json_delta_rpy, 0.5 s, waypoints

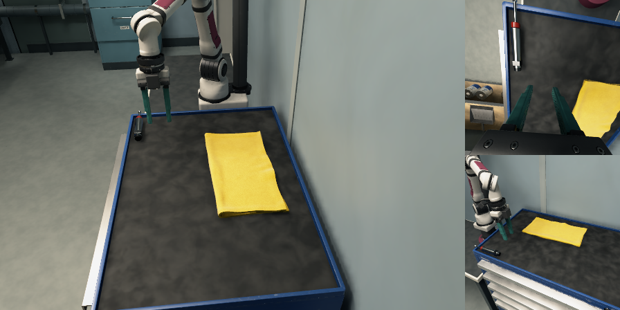R 345 -171 1043, 12 2 -99, -5 100 1, 40. Camera 1242 -64 1585, -79 8 -61, 11 99 0

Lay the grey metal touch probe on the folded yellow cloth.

{"arm": {"position": {"x": -63.7, "y": -64.3, "z": -26.4}, "rotation": {"roll": -0.7, "pitch": 6.4, "yaw": 0.0}}}
